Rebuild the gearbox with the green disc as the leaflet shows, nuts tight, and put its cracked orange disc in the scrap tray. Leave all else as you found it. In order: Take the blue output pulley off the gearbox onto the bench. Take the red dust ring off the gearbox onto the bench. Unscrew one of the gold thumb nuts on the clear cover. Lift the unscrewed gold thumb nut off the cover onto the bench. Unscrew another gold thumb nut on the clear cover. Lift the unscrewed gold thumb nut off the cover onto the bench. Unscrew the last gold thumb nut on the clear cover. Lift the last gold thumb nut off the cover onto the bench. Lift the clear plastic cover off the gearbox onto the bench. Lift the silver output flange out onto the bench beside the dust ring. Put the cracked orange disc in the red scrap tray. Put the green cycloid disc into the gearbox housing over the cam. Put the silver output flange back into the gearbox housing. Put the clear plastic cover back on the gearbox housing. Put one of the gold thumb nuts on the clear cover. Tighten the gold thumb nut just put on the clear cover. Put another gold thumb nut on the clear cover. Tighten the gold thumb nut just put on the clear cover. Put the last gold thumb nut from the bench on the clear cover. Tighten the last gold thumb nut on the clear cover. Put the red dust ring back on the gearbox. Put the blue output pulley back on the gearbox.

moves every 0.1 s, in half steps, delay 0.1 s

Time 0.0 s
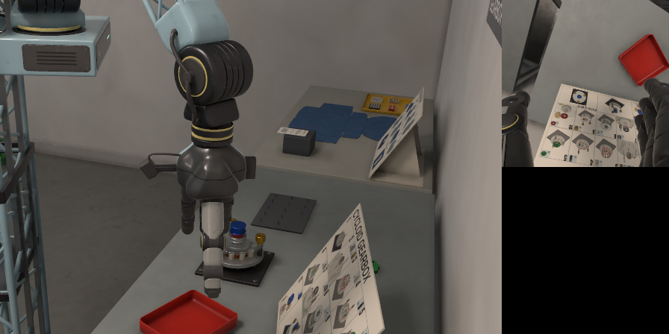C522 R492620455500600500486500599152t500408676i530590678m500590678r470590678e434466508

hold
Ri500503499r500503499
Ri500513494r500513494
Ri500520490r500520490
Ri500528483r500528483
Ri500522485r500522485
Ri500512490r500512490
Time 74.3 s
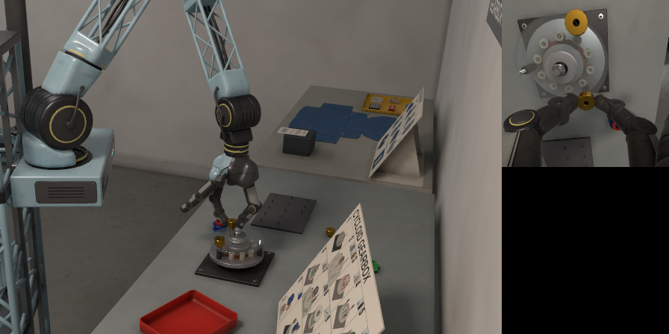C522 R498676592500600500403500524019t500479675i530622659m500522680r470627655e447513637

R498498501499392498500
R498498501499392498500
R498498499500392500500
R498498501500392500500
R498498501500392500500
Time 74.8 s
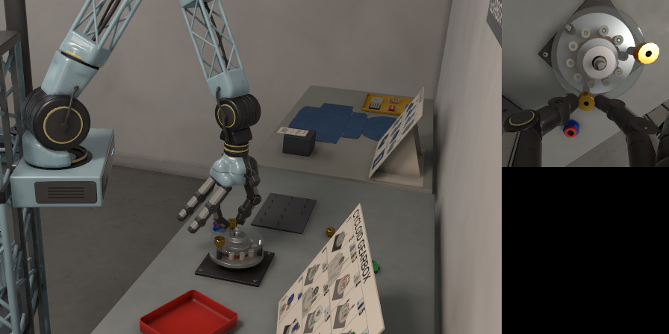C522 R498676592500600499430499429019t500479675i530622659m500522680r470627655e445508624

R499498498502392499500
R499498498502392499500
R499498498502392499500
R499498498500392500500
R499498498500392500500
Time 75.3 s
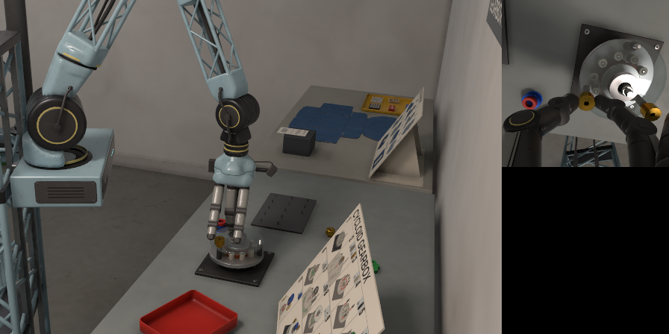C522 R498676592499600499507500400019t500479675i530622659m500522680r470627655e444506613

R499498498502392499500
R501498496502392499500
R501498498502392499500
R501498498502394499500
R501498498502394499500
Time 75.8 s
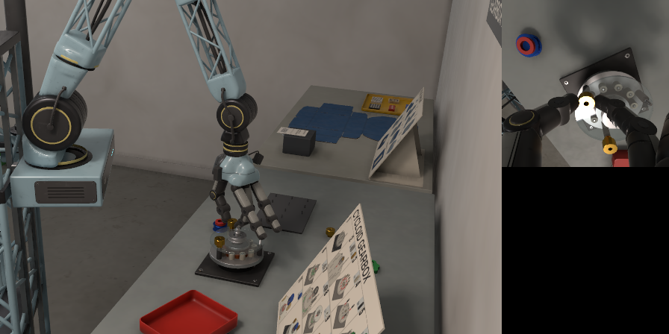C522 R498675592500600500589500455019t500479675i530622659m500522680r470627655e443505603

R501498498500392500500
R501498498500392500500
R504498499500392500500
R504498499502394499500
R502498499502394499500
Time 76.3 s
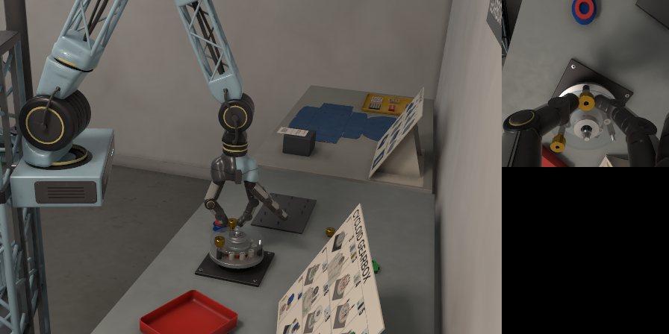C522 R498675592500600500593500537019t500479675i530622659m500522680r470627655e442504594

R502498499500392500500
R502498499500392500500
R502498499500392500500
R502498499500394500500
R502498499500394500500
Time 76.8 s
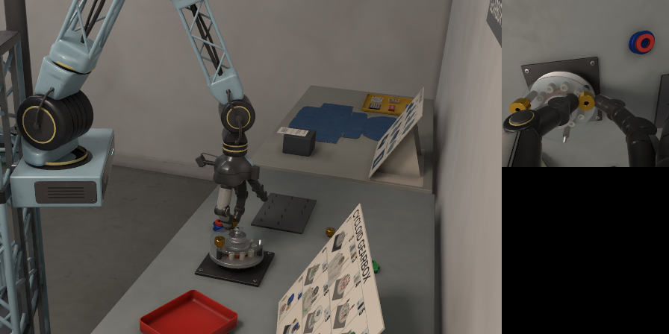C522 R498675591500600500524500597019t500479675i530622659m500522680r470627655e442505584

R502496501500394500500
R501498502500394500500
R501498502500394500500
R500498500500394500500
R500498500500394500500
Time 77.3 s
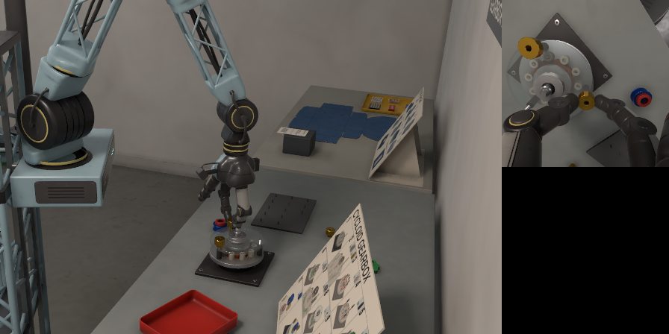C522 R498675592500600500436500577019t500479675i530622659m500522680r470627655e441507573

R498498501500392500500
R498498501500392500500
R498498501500394500500
R498498499500394500500
R498498499500402500500
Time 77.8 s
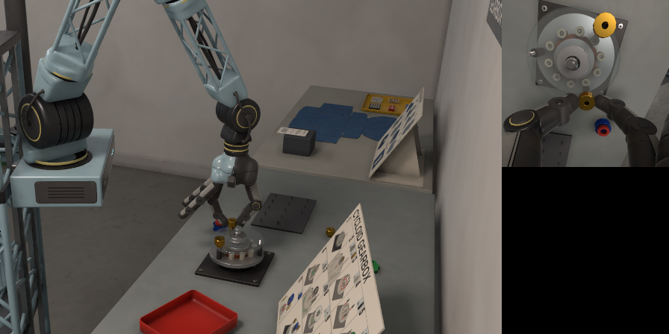C522 R498675592500600500400500493019t500480675i530622659m500522680r470627655e441510561

R498498499500436500500
hold
R498498499500496500500
R498498499
hold
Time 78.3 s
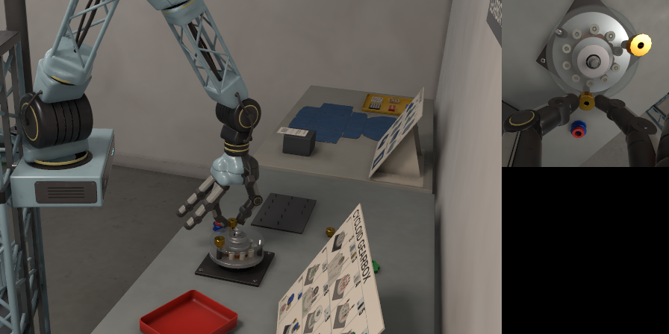C522 R498675592500600500407500464019t500480675i530622659m500522680r470627655e440512556

Rt500500501i500502498m500495499
R498496499t500499500i500501500m500499500r500501500e496502493
R498496499500524500500m500501500r500501500e496498501
R499496498500564500500t500500499
R500498500500596500500i500500501m500502500
R500496500500606500500t500500499i500498502r500499501
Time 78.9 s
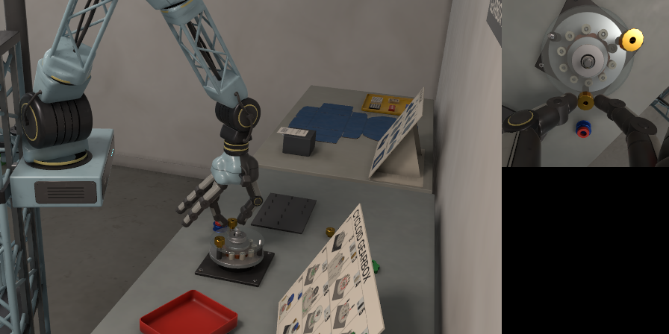C522 R498674592500600500400500501023t500477675i530623658m500523681r470628654e440510560

R498498501500608500500t500496499i500499501m500505499
R500498500498608501500t500491500i500501499m500506498r500499501
R501500502498606501500t500493501i500504496m500504498r500498501
R500498500500606500500t500496501m500501499
R499500498500606500500t500500501i500505496r500499501
